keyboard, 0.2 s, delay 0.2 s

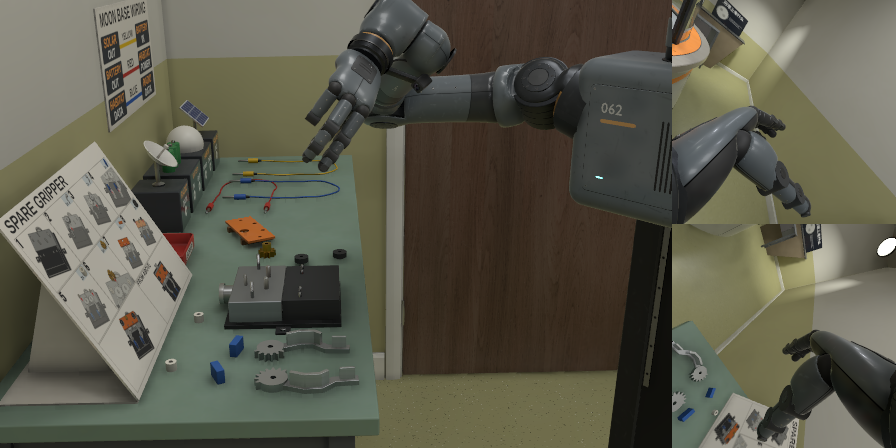R -28 250 981, -63 77 -7, 3 -7 -100, 96, tips 17 -13 122, 29 106 123, 6 107 125, -13 40 67. L 413 275 681, -98 21 5, 5 -3 100, 96, tips 17 13 122, 29 -106 123, 6 -107 125, -18 -107 121. Camera 1396, -1 34 94, 100 2 0

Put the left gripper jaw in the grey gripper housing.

R> d14 f1 w4 e5 l10
